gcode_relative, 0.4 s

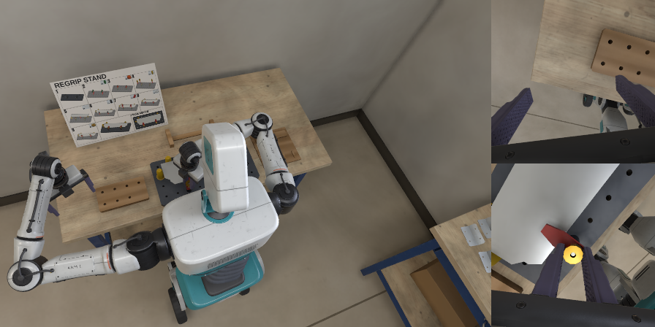R 322 5 72, 1 1 -100, -89 -45 -1, 27. L 354 422 169, 1 0 -100, 35 -94 0, 128. Base. Camera -234 197 1328, 39 -32 -87, -40 -90 15

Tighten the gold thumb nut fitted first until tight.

T1 G91 G1 X0.0 Y0.1 Z0.0 A0.0 B0.0 C-33.9 S22.4
